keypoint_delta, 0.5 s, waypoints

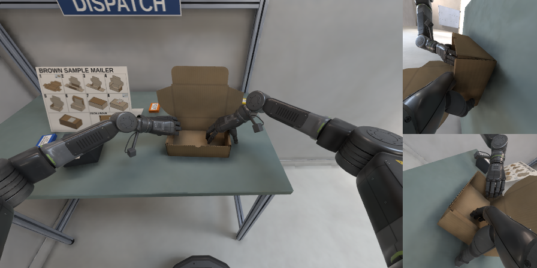R 91 494 465, -2 100 5, -100 -2 2, 96, tips 15 -12 123, 21 105 124, 4 106 125, -13 106 121, -28 104 102. L -127 481 508, 13 74 66, -99 8 11, 4, tips 14 -40 122, 21 -59 124, 4 -60 125, -13 -60 122, -28 -61 109. Base. Head -1 42. Camera 509, 0 70 72, 100 0 0

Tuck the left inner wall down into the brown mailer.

R500502501512493497512505495t500500499i500501500m502487502r500500500l500500500 L503475502495510490504510489t501502500i500498500m500498500r500499500l500498500 B500500500 E500500
